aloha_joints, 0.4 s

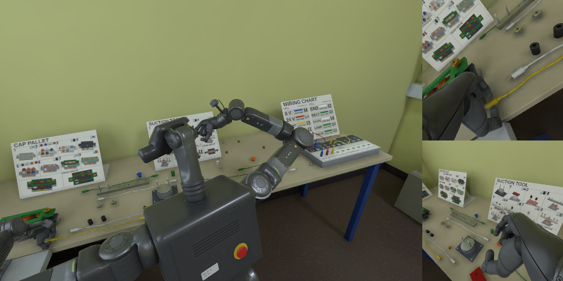R joints 139 77 -83 125 -71 67 -110, 416 -193 1069, 0 65 -76, 100 0 0, 18, tips 17 24 107, 17 70 108, 6 44 74, -10 40 66, -21 39 60. L joints 95 87 -86 96 97 -49 -12, 509 478 780, 0 -1 -100, -96 29 0, 10, tips 17 -29 106, 18 -64 107, 6 -43 73, -10 -40 66, -21 -39 59. Torso joints 139. Base. Camera -341 179 1496, 77 -44 -46, -53 -85 -6
[1.661, 1.523, -1.507, 1.671, 1.685, -0.854, -0.201, 0.10, 0.017, -0.029, 0.106, 0.018, -0.064, 0.107, 0.006, -0.043, 0.073, -0.010, -0.040, 0.066, -0.021, -0.039, 0.059, 2.422, 1.349, -1.457, 2.175, -1.237, 1.169, -1.926, 0.19, 0.017, 0.024, 0.107, 0.017, 0.070, 0.108, 0.006, 0.044, 0.074, -0.010, 0.040, 0.066, -0.021, 0.039, 0.060, 0.139, 0.000, 0.000, 0.000]

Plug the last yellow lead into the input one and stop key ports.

[1.648, 1.522, -1.514, 1.669, 1.684, -0.834, -0.205, 0.11, 0.017, -0.029, 0.107, 0.017, -0.065, 0.108, 0.006, -0.043, 0.074, -0.010, -0.040, 0.066, -0.021, -0.039, 0.060, 2.422, 1.348, -1.458, 2.174, -1.237, 1.169, -1.925, 0.19, 0.017, 0.023, 0.107, 0.017, 0.070, 0.108, 0.006, 0.044, 0.074, -0.010, 0.040, 0.066, -0.021, 0.039, 0.059, 0.139, 0.000, 0.000, 0.000]
